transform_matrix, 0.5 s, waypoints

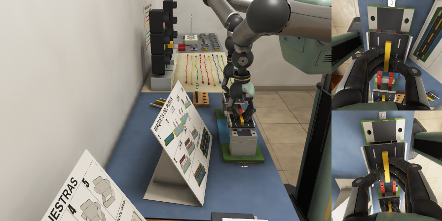R 322 -99 152, -6 0 -100, -99 10 6, 6, tips 0 -13 144, 23 11 146, 0 11 147, -23 11 146. L 344 112 142, -6 0 -100, 99 -12 -6, 6, tips 0 13 144, 23 -11 147, 0 -11 147, -23 -11 146. Base. Camera 651 1081 636, -1 -90 -43, -100 3 -3
right matrix: -0.103 -0.993 -0.065 0.322 -0.995 0.103 0.004 -0.099 0.002 0.065 -0.998 0.152; gripper: 0.006; thumb: 0.000 -0.013 0.144; index: 0.023 0.011 0.146; middle: 0.000 0.011 0.147; ring: -0.023 0.011 0.146
left matrix: 0.117 0.991 -0.063 0.344 0.993 -0.117 -0.001 0.112 -0.008 -0.063 -0.998 0.142; gripper: 0.006; thumb: 0.000 0.013 0.144; index: 0.023 -0.011 0.147; middle: 0.000 -0.011 0.147; ring: -0.023 -0.011 0.146
base: 0.000 0.000 0.000

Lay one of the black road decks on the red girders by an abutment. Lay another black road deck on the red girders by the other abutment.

right matrix: -0.102 -0.993 -0.066 0.320 -0.995 0.102 0.004 -0.099 0.002 0.066 -0.998 0.139; gripper: 0.000; thumb: 0.000 0.005 0.135; index: 0.023 0.001 0.142; middle: 0.000 0.000 0.142; ring: -0.023 0.001 0.142
left matrix: 0.117 0.991 -0.062 0.344 0.993 -0.117 -0.002 0.112 -0.009 -0.061 -0.998 0.139; gripper: 0.000; thumb: 0.000 -0.006 0.135; index: 0.023 0.001 0.142; middle: 0.000 0.001 0.142; ring: -0.023 0.000 0.142
